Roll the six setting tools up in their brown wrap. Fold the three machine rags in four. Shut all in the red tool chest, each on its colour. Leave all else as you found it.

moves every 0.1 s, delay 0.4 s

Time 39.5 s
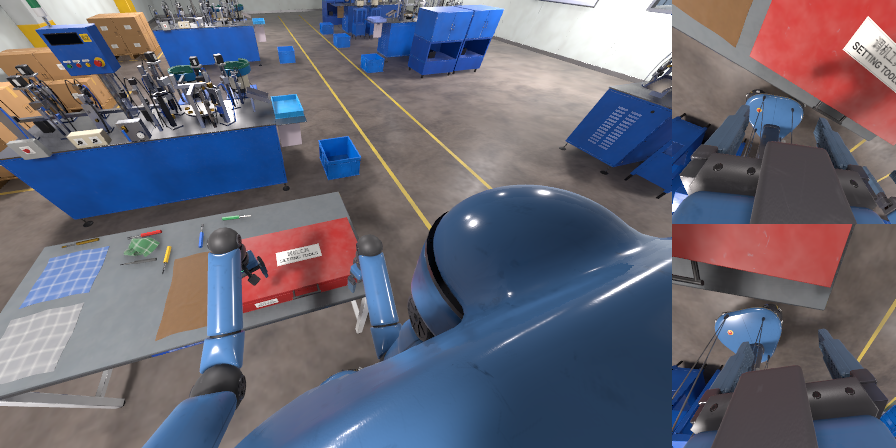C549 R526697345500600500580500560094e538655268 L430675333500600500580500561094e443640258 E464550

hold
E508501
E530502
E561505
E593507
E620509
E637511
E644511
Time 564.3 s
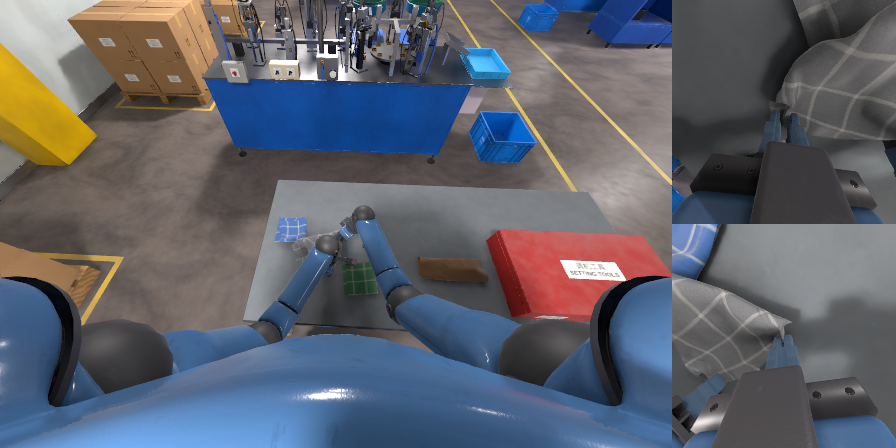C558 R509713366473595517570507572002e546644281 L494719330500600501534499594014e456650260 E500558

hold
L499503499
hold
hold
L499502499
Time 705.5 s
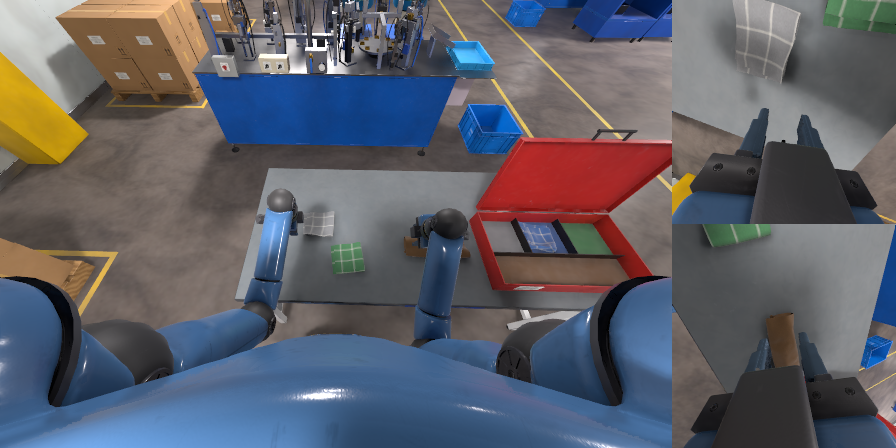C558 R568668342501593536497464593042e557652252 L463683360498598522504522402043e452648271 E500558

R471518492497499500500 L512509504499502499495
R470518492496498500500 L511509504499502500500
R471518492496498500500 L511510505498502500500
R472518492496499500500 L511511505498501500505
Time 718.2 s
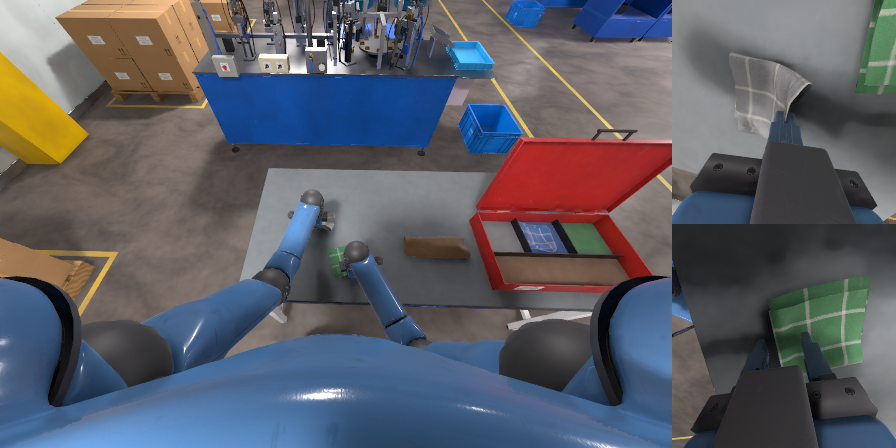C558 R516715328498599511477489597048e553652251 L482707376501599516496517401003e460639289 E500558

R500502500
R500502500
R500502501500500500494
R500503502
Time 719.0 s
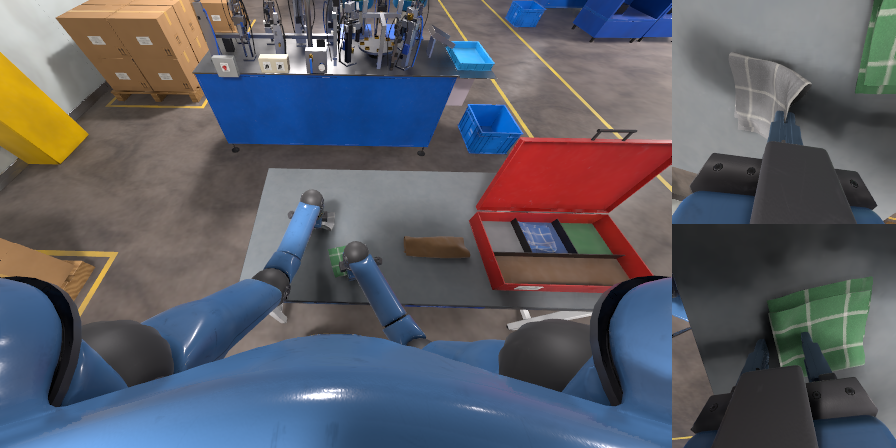C558 R516716328498599510477489597049e553652252 L482707376501599517496517401003e460639290 E500558

R499501504501500500495
R499501505
R499501504500500500493
R499501503
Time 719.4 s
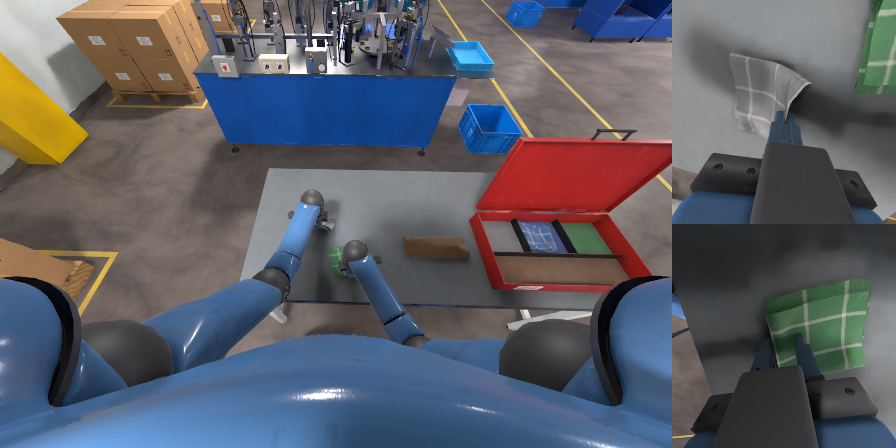C558 R515716330498599510477490597032e552652253 L482707376501599517496517401003e460639290 E500558

R500501502500500500495
R500501502
R500502502500500500495
R500502503
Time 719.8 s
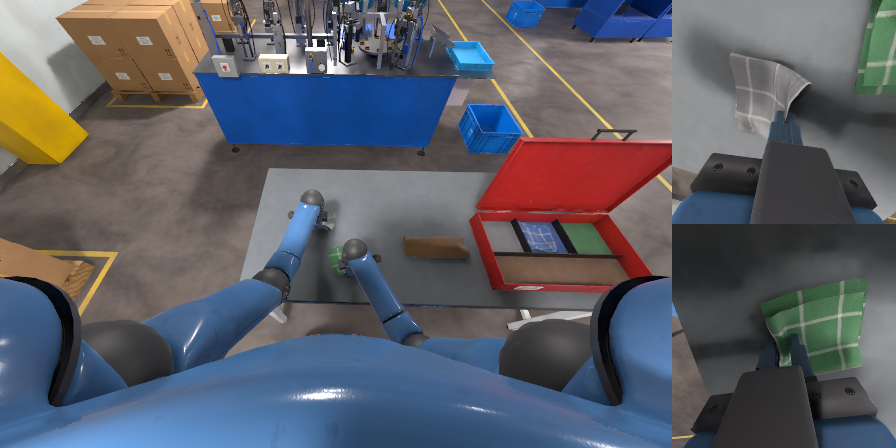C558 R515716331498599510477490597021e552652254 L482707376501599517496517401003e460639290 E500558

R500501502500500500496
R499501503
R499502503
R499502503
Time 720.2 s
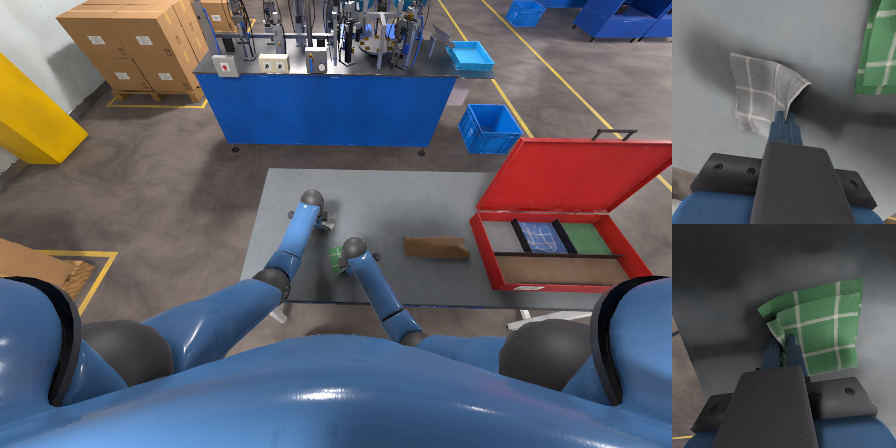C558 R515716332498599510477490597012e551652255 L482707376501599517496517401003e460639290 E500558

hold
hold
hold
hold
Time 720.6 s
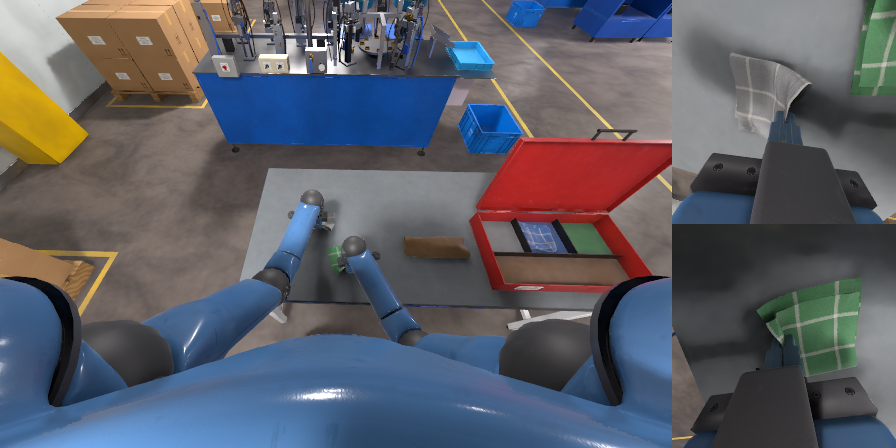C558 R514716333498599510477489597007e551651256 L482707376501599517496517401003e460639290 E500558

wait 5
R500498500501500500500
R500495500
R500492501501500501495
R500489501502500501500
R499487501503500501500
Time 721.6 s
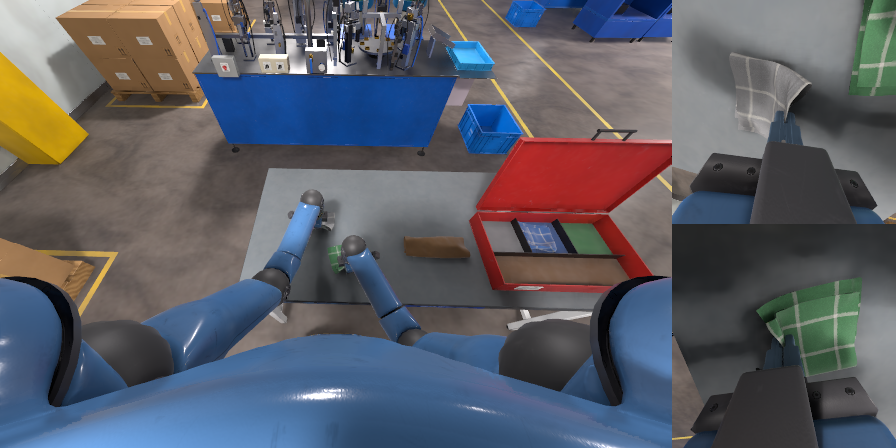C558 R514716334498599511477489597006e551651256 L482707376501599517496517401003e460639290 E500558

R499488501
R500489500502500500500
R501490501
R501493500501500500500
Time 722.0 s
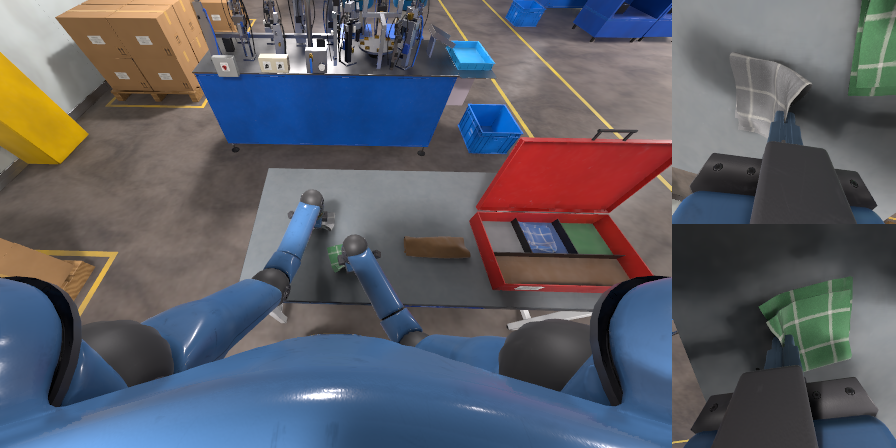C558 R514712334497599513477486596005e551651255 L482707376501599516496516401003e460639289 E500558

R500495500501500501500
R499497499
hold
hold
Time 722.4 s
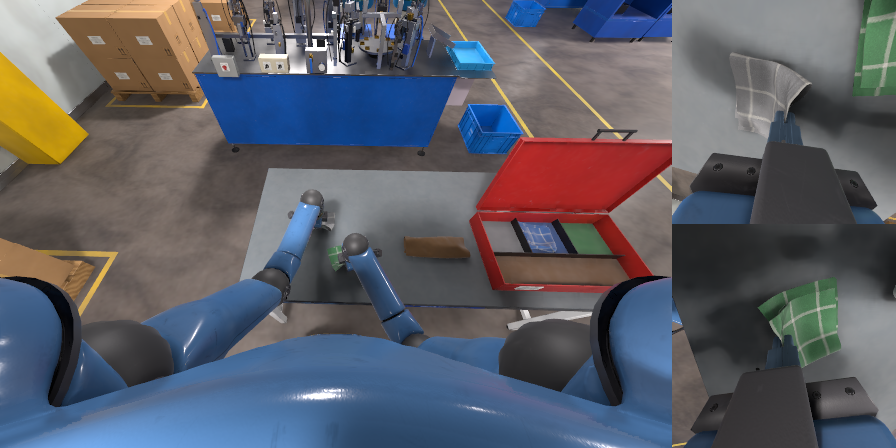C558 R514707334496599516477483596003e552652254 L482707376501599516496517401003e460639289 E500558

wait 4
R500493501502501500500 L500492501502500500500
R500486502503501500500 L499484503503500500500
R500479502503501500500 L499479503503499500500
R500474503504501500500 L498476503503499500500
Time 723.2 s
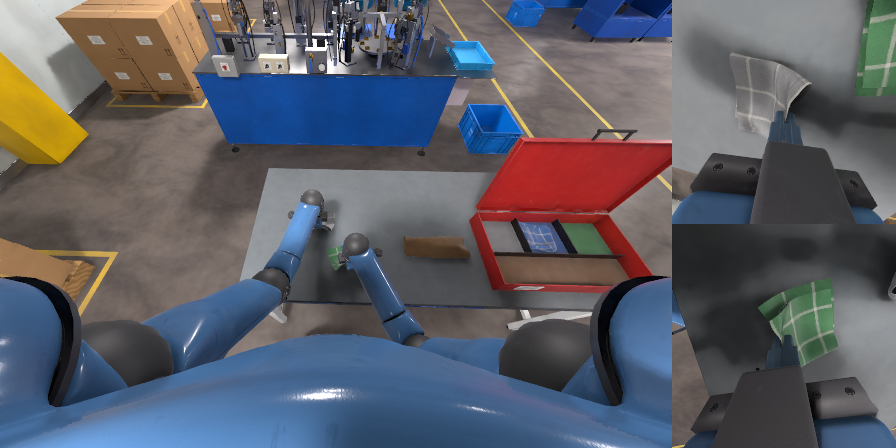C558 R514707334496599517477483596003e552652253 L482707376501599516496516401003e460639289 E500558

R501474504504501500500 L497475503504499500500
R501475505503502500500 L496475502504499500500
R503474507503503501500 L494474499503499500500
R506474508503503501500 L492473497502499500500
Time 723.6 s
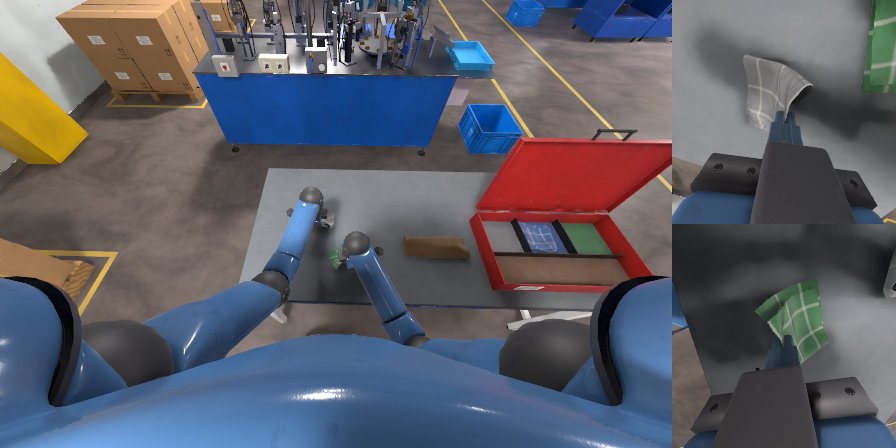C558 R514701335496598520478479595003e552652252 L482701377501598520497520402003e460640288 E500558

R509475509502503500500 L490474496502498500500
R511477511502504500500 L488477495502498500500
R512479511502504500500 L487479495502499500500
R513481511502503500500 L488481495502499500500
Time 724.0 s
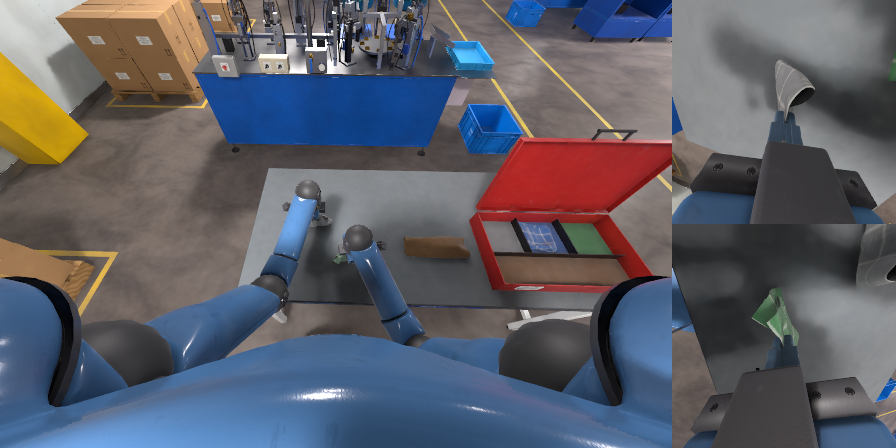C558 R515689337496597525481474595003e552652253 L480689378500597525498525403003e459641286 E500558

R513483511502503500500 L489484494502499500500
R513484511501503500500 L488485494
R514484511501503500500 L488485495501500500500
R516485512502503500500 L489485495
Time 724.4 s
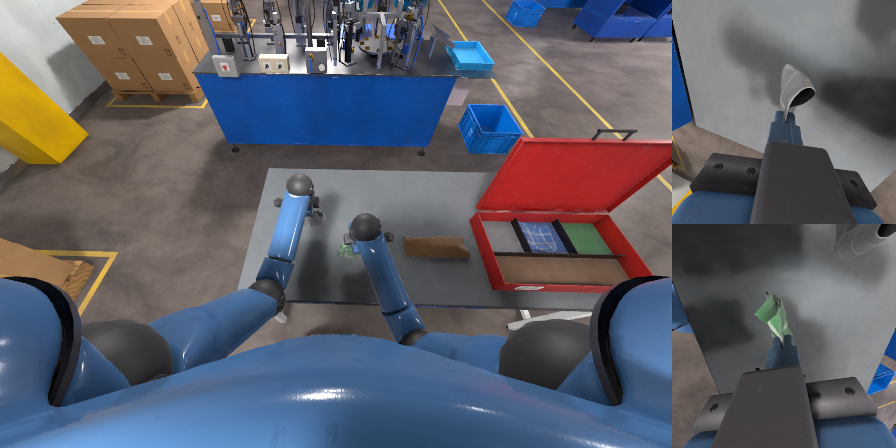C558 R519679342497596529486471595003e551651257 L475678376500596528500528404003e457643283 E500558

R518485513 L490486494501500500500
R519486514501502499500 L490487494
R519487515501503500500 L490488493501500500500
R520489515501503500500 L489489493
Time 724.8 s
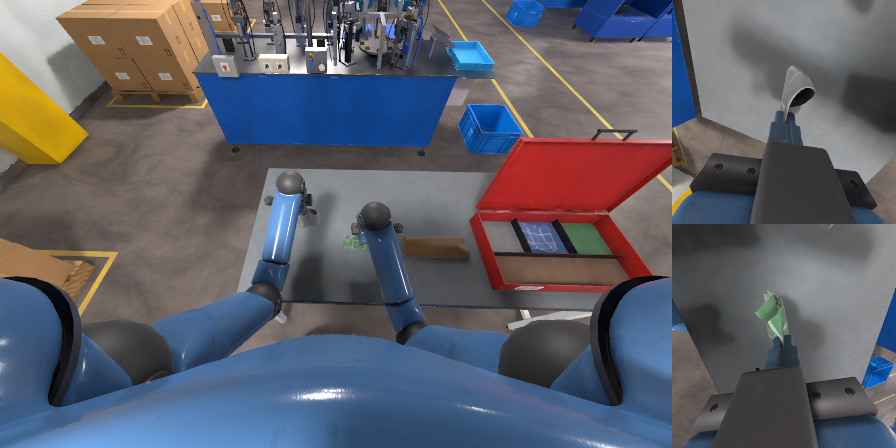C558 R525671347497595531491469595003e550651261 L469671373500595531501531405003e455644281 E500558

R521490516502503500500 L488490493501500500500
R522490516 L489491494
R521492515501502500500 L489494494501500500500
R519495514501503500500 L490496495
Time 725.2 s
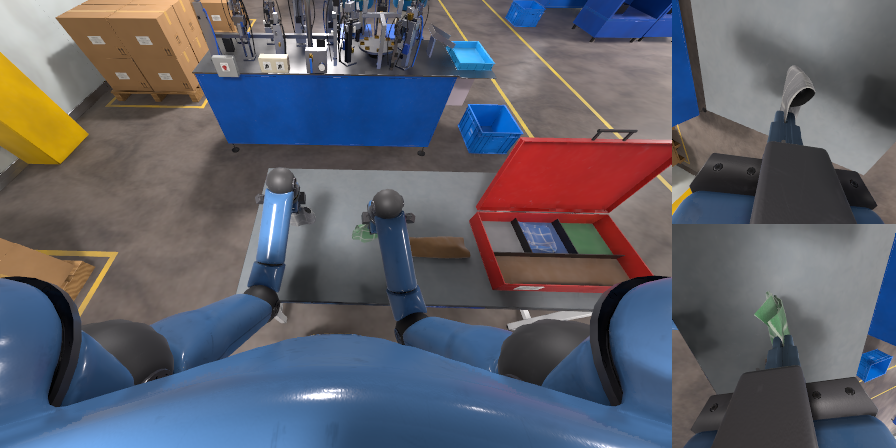C558 R534665353499595532494468594003e551649267 L465665370500595532501532405003e453645280 E500558

R515496511 L493497497501500500500
R511497507501501499500 L495497498
R506499504
hold
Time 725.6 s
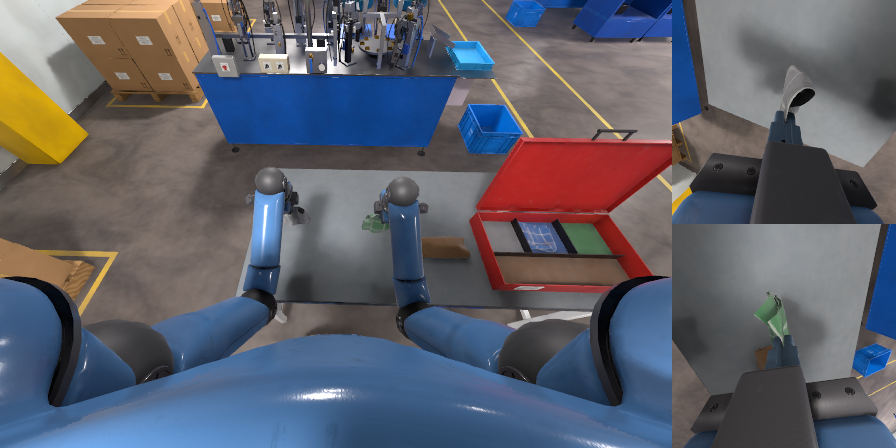C558 R543661360499594534497466594003e552648273 L460662367500594533501533406003e452645278 E500558

hold
hold
hold
hold
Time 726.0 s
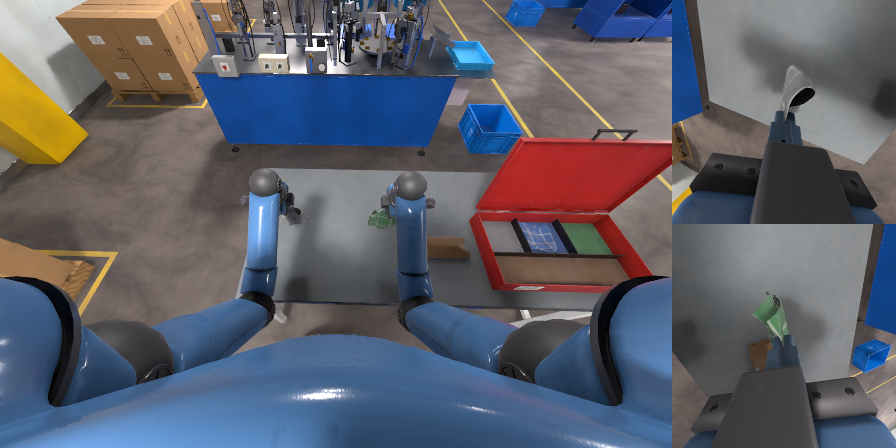C558 R548660364501594535499465594003e553647276 L457661366500594534501534406003e451646277 E500558

hold
hold
hold
hold
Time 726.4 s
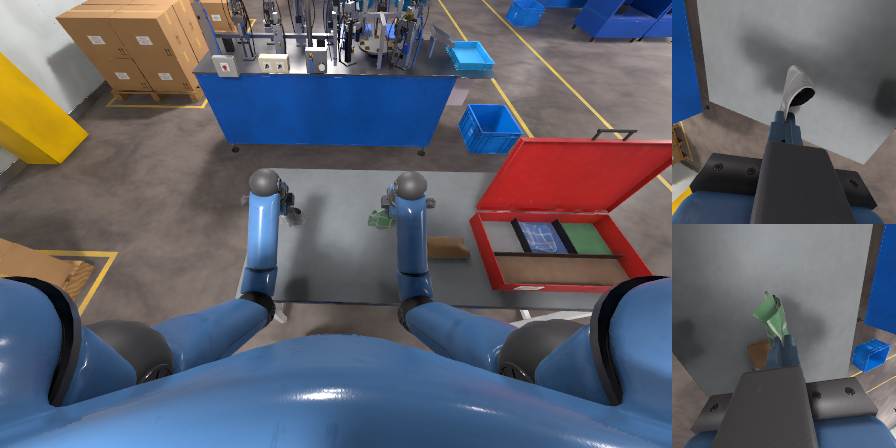C558 R548660364501594535499465594003e553647276 L457661366500594534501534406003e451646277 E500558

hold
hold
hold
hold
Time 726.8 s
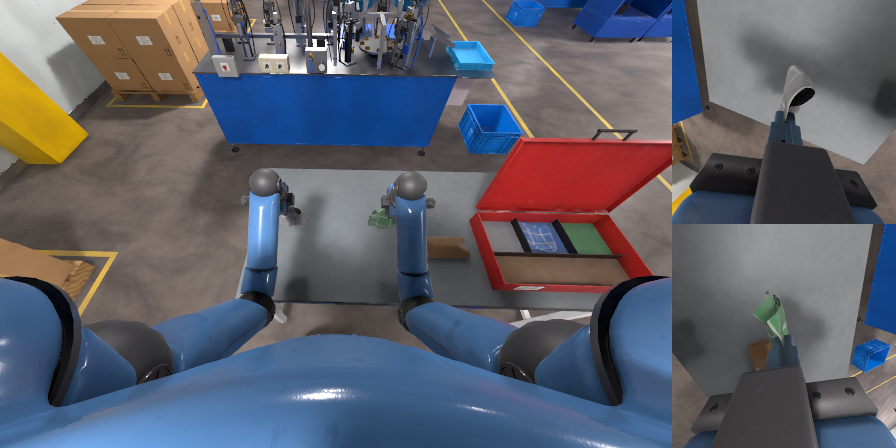C558 R548660364501594535499465594003e553647276 L457661366500594534501534406003e451646277 E500558

hold
hold
hold
hold
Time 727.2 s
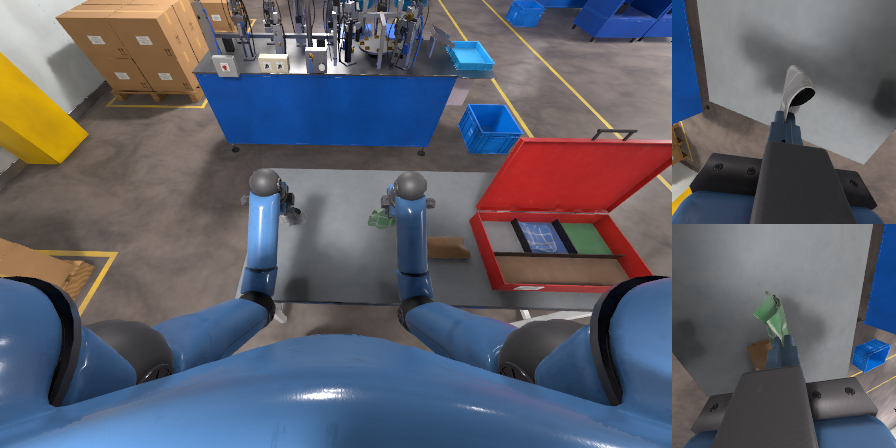C558 R548660364501594535499465594003e553647276 L457661366500594534501534406003e451646277 E500558

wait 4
B500499500
B500496500
B500491500
B500487500
B499483500
B499479500
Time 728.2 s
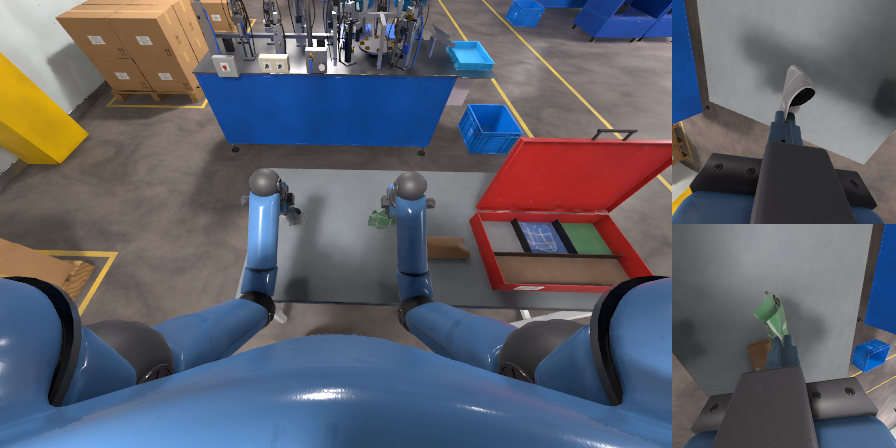C558 R548660364501594535499465594003e553647276 L457661366500594534501534406003e451646277 E500558

R501499499 B499475500
B500472500
B500468500
B499465500
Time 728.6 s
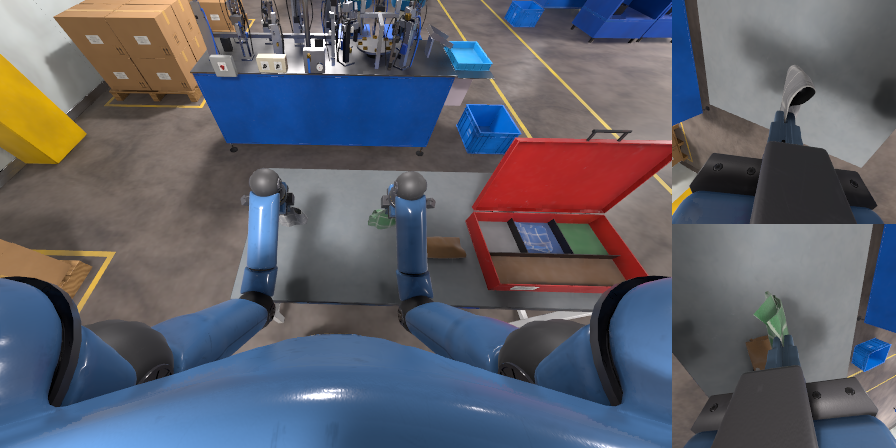C558 R548660364501594535499465594003e554647276 L458661366501594534501534406003e451646277 E500558

B499461500
B499458500
B499455500
B499452500
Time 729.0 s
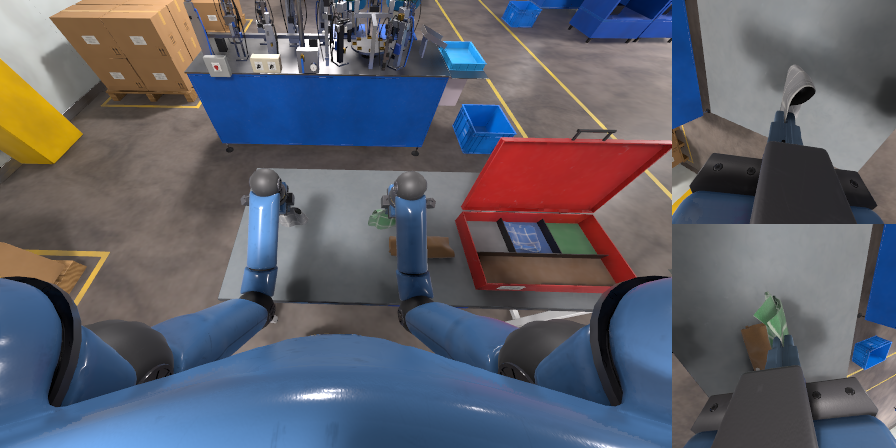C558 R548660364501594535499465594003e554647276 L458661366501594534501534406003e451646278 E500558

B499450500
B498448500
B498445500
B499442500
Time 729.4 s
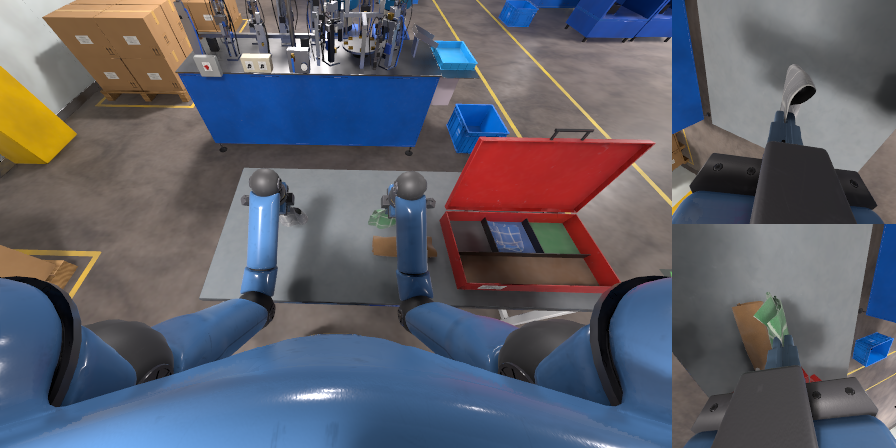C558 R548660364501594535499465594003e553647276 L458661366500594534501534406003e451646277 E500558

B499441500
B499440500
B498439500
B498438500
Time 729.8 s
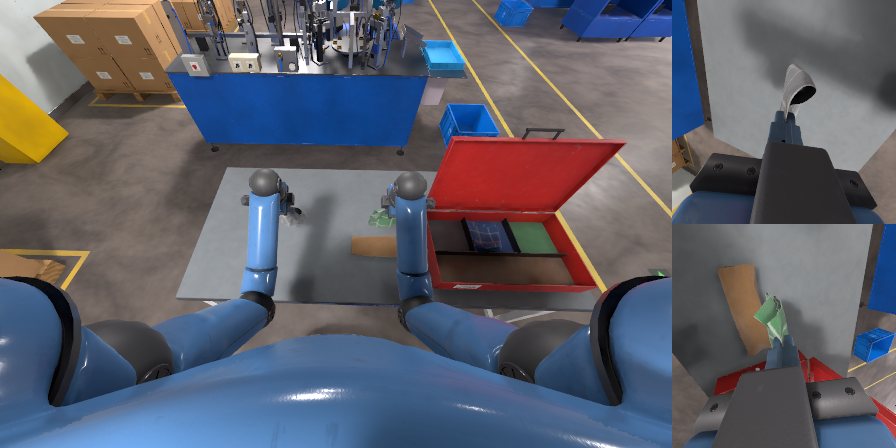C558 R548660364501594535499465594003e554647276 L458661366501594534501534406003e451646277 E500558

B499437500
B499436500
B498436500
B498437499
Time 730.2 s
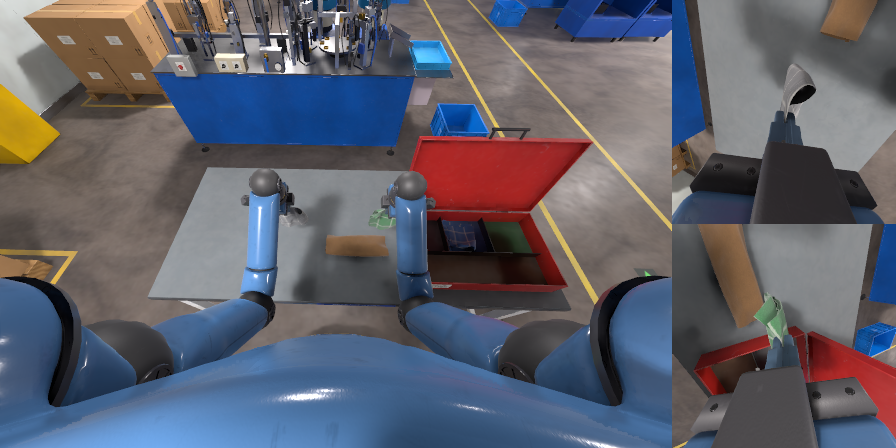C558 R548660364501594535499465594003e553647276 L457661366500594534501534406003e451646277 E500558

B499437499
B499437500
B499438500
B498439500
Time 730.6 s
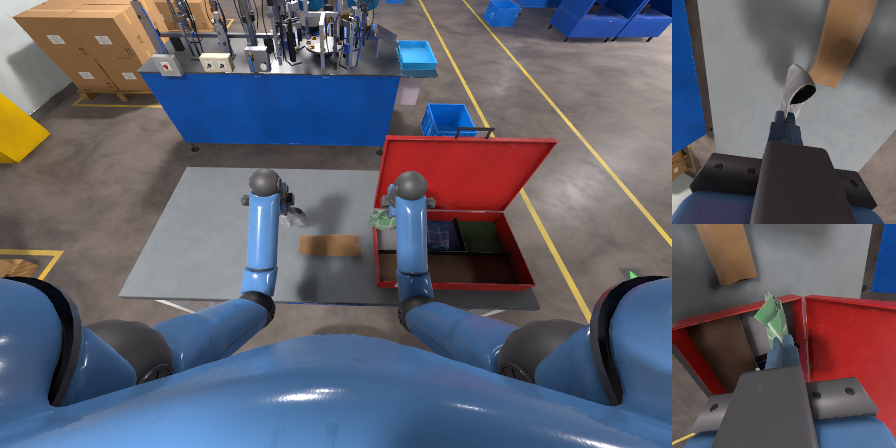C558 R548660364501594535499465594003e553647276 L457661366500594534501534406003e451646277 E500558

B498440500
B499442500
B499444500
B499447500
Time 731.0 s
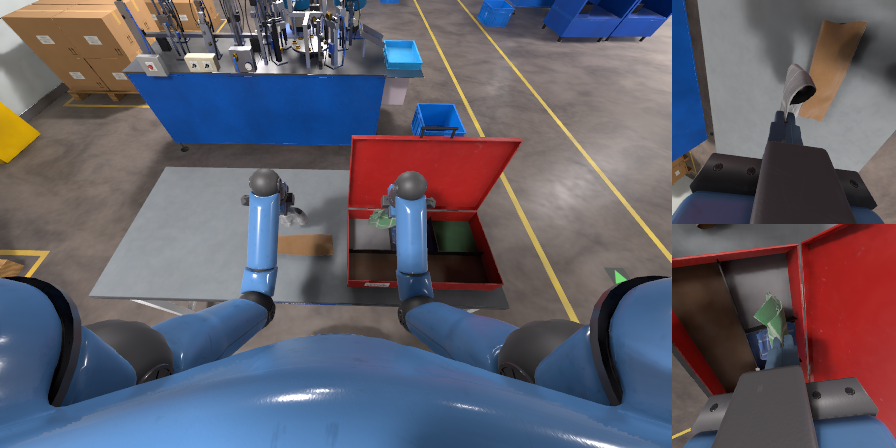C558 R548660364501594535499465594003e553647276 L457661366500594534501534406003e451646277 E500558

B499449500
B499451500
B498453500
B499457500
